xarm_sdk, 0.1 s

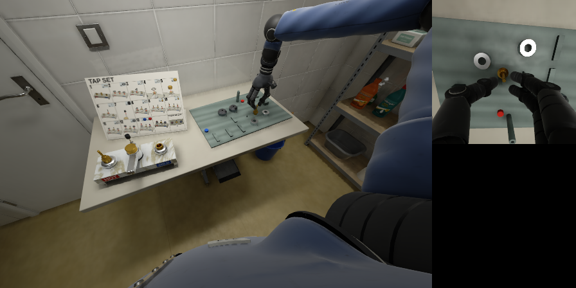R 766 -458 79, -3 6 -100, -16 98 6, 22, tips 0 -23 176, 15 22 178, -15 21 178. Base. Camera 130 -29 589, 62 -18 -77, -28 -96 0
arm.set_servo_cartesian([765.8, -458.3, 78.8, 176.6, -0.9, -170.5])
arm.set_gripper_position(122)
arm.move_thumb(0.0, -23.0, 176.2)
arm.move_index(15.2, 21.5, 178.3)
arm.move_middle(-15.2, 21.2, 177.8)
base.move(0.0, 0.0, 0.0)

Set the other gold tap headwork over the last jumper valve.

arm.set_servo_cartesian([765.2, -457.8, 70.0, 176.6, -0.8, -170.5])
arm.set_gripper_position(101)
arm.move_thumb(0.0, -20.0, 176.2)
arm.move_index(15.2, 16.5, 178.3)
arm.move_middle(-15.2, 18.2, 177.8)
